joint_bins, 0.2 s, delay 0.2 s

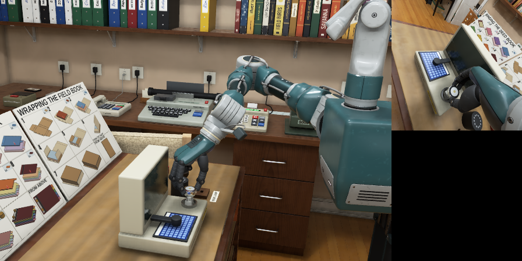R joints 108 51 -107 135 60 -60 65, 437 -44 105, 2 1 -100, 88 48 3, 26, tips 15 25 124, 23 68 126, 7 65 125, -10 43 56, -22 42 51. Torso joints 646. Camera 354 914 579, 7 -95 -31, -100 -9 3

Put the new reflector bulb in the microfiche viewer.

125 128 127 128 123 129 129 29 128 128 128 128 128 128 128 128 128 128 128 128 128 128 128 128
